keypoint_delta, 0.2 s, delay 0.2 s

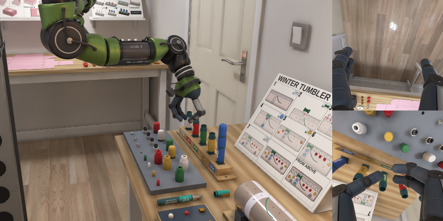R 74 406 1052, 0 100 0, -72 1 70, 16, tips 0 -17 129, 12 16 130, -12 16 131. L -472 281 1875, 0 100 0, -93 0 -36, 126, tips 0 75 145, 12 -74 147, -12 -74 147. Base. Camera 519, 1 33 94, 100 -2 0

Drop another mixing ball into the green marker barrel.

R429515524496500493501500509t500500500i500500500m500500499 L500500500500500500500500500 B500500500
